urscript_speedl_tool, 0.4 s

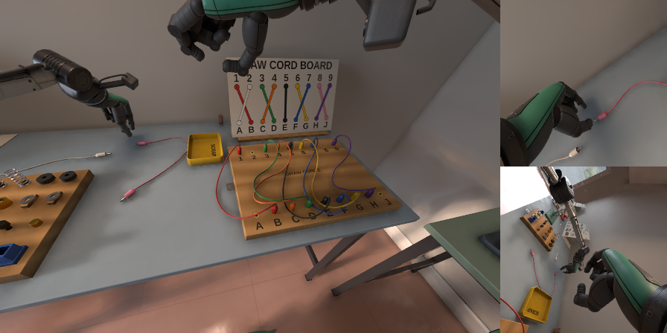R -52 63 281, -38 79 48, -93 -32 -19, 13, tips 17 27 107, 17 67 107, 7 44 74, -10 40 66, -21 39 60. L -370 303 473, 0 100 1, 25 1 -97, 12, tips 15 -28 124, 15 -66 125, 6 -43 74, -10 -41 66, -22 -39 60. Base. Camera 1165, 4 69 73, 100 -6 0

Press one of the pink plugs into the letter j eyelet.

speedl(in_tool([0.000, 0.000, 0.000, 0.00, 0.00, 0.00]), a=5) # right
rq_move(219) # right
set_thumb([0.000, 0.000, 0.000]) # right
set_index([0.000, 0.000, 0.000]) # right
set_middle([0.000, 0.000, 0.000]) # right
set_ring([0.000, 0.000, 0.000]) # right
set_little([0.000, 0.000, 0.000]) # right
speedl(in_tool([0.026, 0.011, 0.098, -0.01, 0.02, -0.04]), a=5) # left
rq_move(223) # left
set_thumb([0.000, 0.000, 0.000]) # left
set_index([0.000, 0.000, 0.000]) # left
set_middle([0.000, 0.000, 0.000]) # left
set_ring([0.000, 0.000, 0.000]) # left
set_little([0.000, 0.000, 0.000]) # left
set_base([0.000, 0.000, 0.000])
